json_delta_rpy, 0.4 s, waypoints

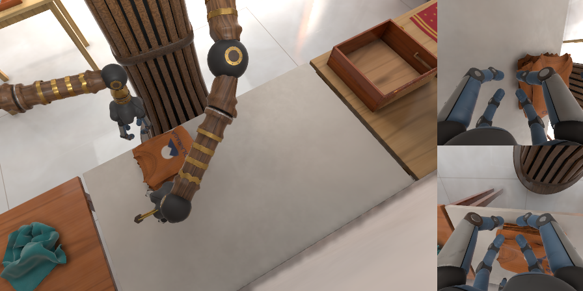R 290 -196 880, 9 -13 -99, 60 80 -5, 45, tips 0 -32 179, 32 0 179, 0 32 179, -32 0 179. L 612 -156 861, -40 -18 -90, -54 -74 39, 45, tips 0 32 179, 32 0 179, 0 -32 179, -32 0 179. Base. Camera 944 -10 1855, -42 9 -90, 36 93 -7

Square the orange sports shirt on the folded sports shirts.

{"right": {"position": {"x": 0.0, "y": 0.0, "z": -36.0}, "rotation": {"roll": -0.3, "pitch": 0.0, "yaw": 0.0}, "thumb": {"thumb_x": 0.0, "thumb_y": -0.1, "thumb_z": 0.0}, "index": {"index_x": 0.3, "index_y": 0.0, "index_z": 0.1}, "middle": {"middle_x": 0.0, "middle_y": -0.4, "middle_z": 0.1}, "ring": {"ring_x": -0.3, "ring_y": 0.0, "ring_z": 0.1}}, "left": {"position": {"x": 0.0, "y": 0.0, "z": -36.0}, "rotation": {"roll": -0.5, "pitch": -0.3, "yaw": 0.1}, "thumb": {"thumb_x": 0.0, "thumb_y": 0.1, "thumb_z": 0.0}, "index": {"index_x": 0.1, "index_y": 0.0, "index_z": 0.0}, "middle": {"middle_x": 0.0, "middle_y": 0.2, "middle_z": 0.0}, "ring": {"ring_x": -0.1, "ring_y": 0.0, "ring_z": 0.0}}, "base": {"forward": 0.0, "left": -0.3, "turn_left": 0.0}}
